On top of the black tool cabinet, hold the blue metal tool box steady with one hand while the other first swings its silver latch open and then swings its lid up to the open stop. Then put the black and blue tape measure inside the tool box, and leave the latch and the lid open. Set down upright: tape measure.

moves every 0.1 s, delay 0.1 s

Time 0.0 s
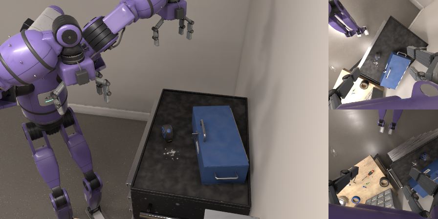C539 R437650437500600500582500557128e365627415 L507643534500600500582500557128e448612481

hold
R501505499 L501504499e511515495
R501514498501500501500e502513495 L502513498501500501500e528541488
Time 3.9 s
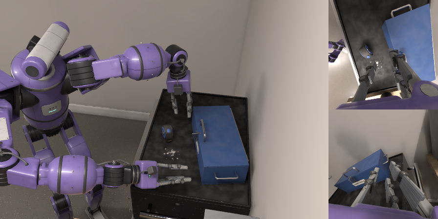C539 R520722426594527521494573432026e381684406 L519702498514599498599486490042e435637463

R530512501508512500500
R522508502504507500500
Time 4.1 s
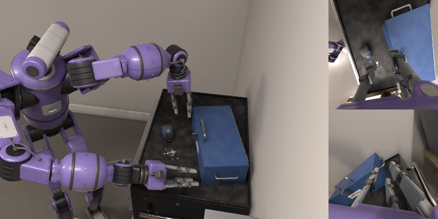C539 R527724426596526514488578438026e387685410 L520702498514599498599486490042e435637463

R513505502
R506501502
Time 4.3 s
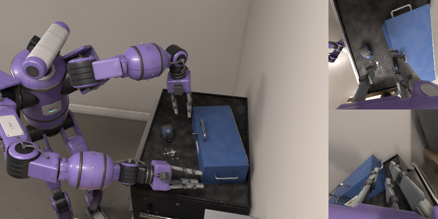C539 R530726426596526512486579440026e390685412 L519702498514599498599486490042e435637463

hold
hold
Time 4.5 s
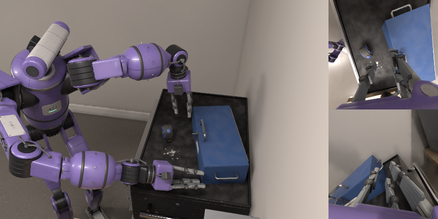C539 R531726426596526511486578440026e391685412 L519702498513599498599486490042e435637463

hold
R504501501500500500503
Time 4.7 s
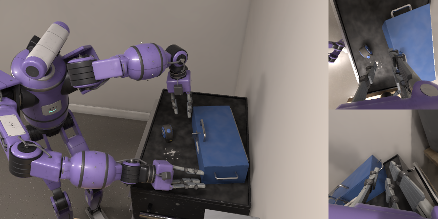C539 R531726426596526511486578440026e391685412 L519702498513599498599486490042e435637463

R509503502
R517506503
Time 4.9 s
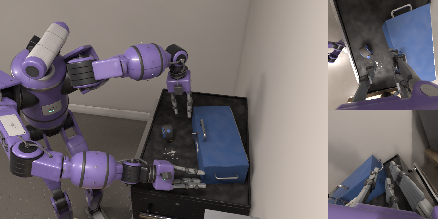C539 R532726427596526512486578440026e393686414 L519702498513599498599486490042e435637463

R523506504
R524507505500500500503
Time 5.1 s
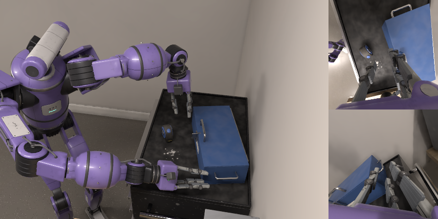C539 R537728427596526512486579440029e397690417 L519702497514599498599486490042e435637463

R522506505500500500495
R519506504
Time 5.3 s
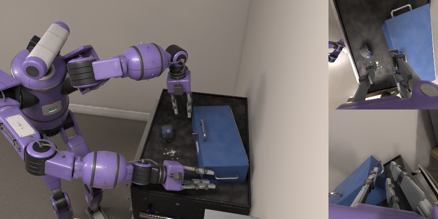C539 R542729429596526512486579440029e401693422 L519702498514599498599486490042e435637463

R517504503500501500471
R512503502
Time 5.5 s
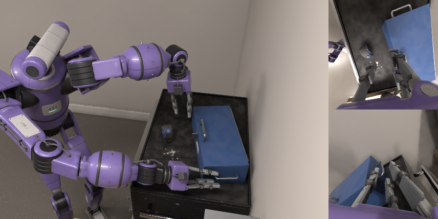C539 R546730429596526512486579440016e405695426 L519702498514599498599486490042e435637463

R508502501
R504504500
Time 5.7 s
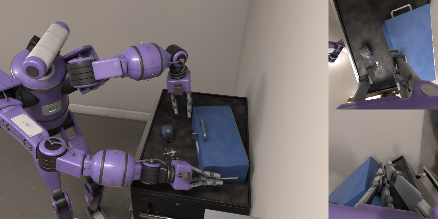C539 R548730430596526512486579440004e406696428 L519702498514599498599486490042e435637463

L501501499
hold
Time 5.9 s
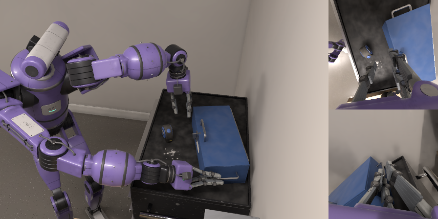C539 R548730430596526512486579440004e407697428 L519702498514599498599486490042e435637463

hold
hold
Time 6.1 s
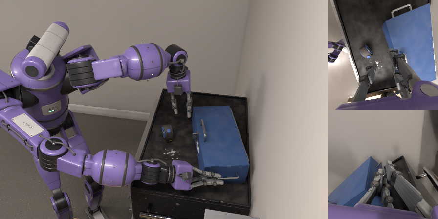C539 R548730430596526512486579440004e406697428 L519702498514599498599486490042e435637463

hold
R501504500
R499503500
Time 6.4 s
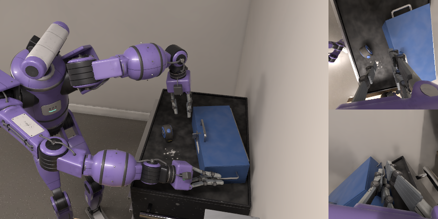C539 R548730430596526512486579440004e406697428 L519702498514599498599486490042e435637463

R496502500500501500500
R492501501500502500500
